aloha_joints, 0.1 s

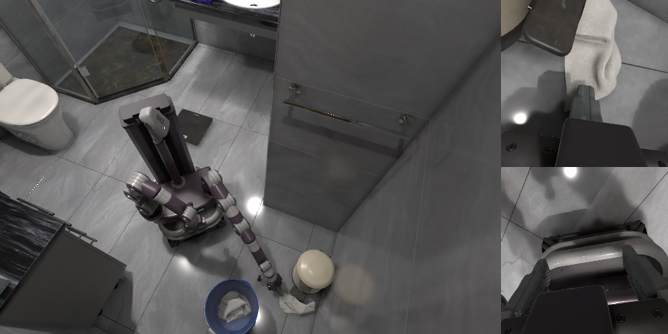R joints -42 -6 22 109 0 55 42, 286 15 388, 0 0 -100, 0 -100 0, 94. L joints 13 108 -2 22 -5 3 35, 741 345 26, 74 17 -65, 51 -77 38, 0. Torso joints 14. Camera 878 92 1950, -46 19 -87, 39 92 0
[0.224, 1.893, -0.044, 0.378, -0.086, 0.050, 0.614, 0.00, -0.734, -0.100, 0.382, 1.897, -0.002, 0.962, 0.735, 1.00, 0.014]

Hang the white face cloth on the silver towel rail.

[0.225, 1.941, -0.076, 0.348, -0.089, 0.052, 0.616, 0.00, -0.734, -0.100, 0.382, 1.897, -0.002, 0.962, 0.735, 1.00, 0.014]
